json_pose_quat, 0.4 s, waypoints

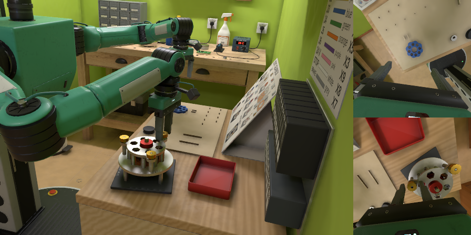R 590 -145 118, -1 -1 -100, -25 -97 1, 39. L 534 321 158, 0 0 -100, -64 -77 0, 110. Camera 766 -878 503, -17 90 -41, 98 21 6
{"right": {"position": [0.590, -0.145, 0.118], "rotation": [0.006, 0.992, -0.128, -0.004], "gripper": 0.039}, "left": {"position": [0.534, 0.321, 0.158], "rotation": [0.001, 0.940, -0.341, -0.002], "gripper": 0.110}}

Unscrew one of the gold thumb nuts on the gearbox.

{"right": {"position": [0.591, -0.145, 0.118], "rotation": [0.006, 0.927, -0.374, -0.005]}}
